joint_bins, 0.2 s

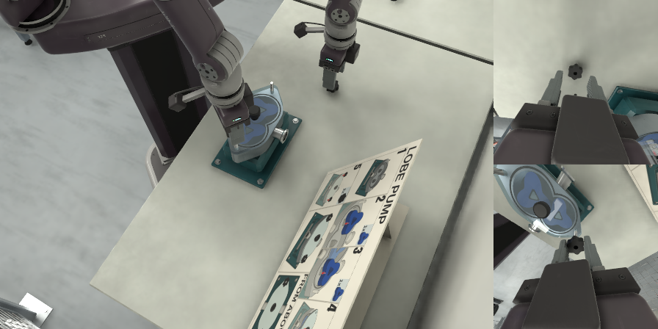R joints -40 41 17 96 1 26 -51, 371 78 176, 0 0 -100, 100 1 0, 32. L joints 44 23 74 80 5 3 -9, 253 376 57, 0 0 -100, 64 -77 1, 49. Torso joints 893. Base. Camera 852 -23 943, -46 11 -88, 38 92 -8

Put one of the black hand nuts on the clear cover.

128 130 129 128 127 125 127 0 128 128 128 128 128 128 128 133 128 128 128 128
